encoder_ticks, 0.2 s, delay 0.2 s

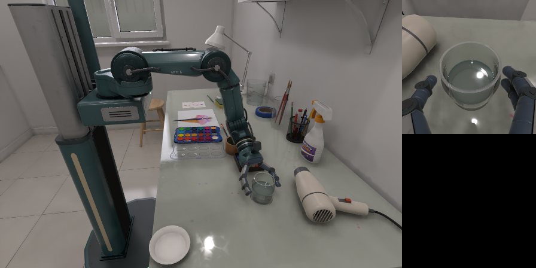R joints 52 -54 83 84 -91 59 -106, 508 -292 45, 16 -85 -50, -98 -19 0, 86, tips 0 -51 123, 10 50 124, -10 50 124. Torso joints 707. Camera 281 -742 495, 8 87 -49, 99 -11 -2
2638,1435,2988,3003,1013,2718,847,86,0,-51,123,10,50,124,-10,50,124,707

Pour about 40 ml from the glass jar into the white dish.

2637,1435,2987,3002,1012,2717,846,92,0,-54,122,10,53,123,-10,53,123,707
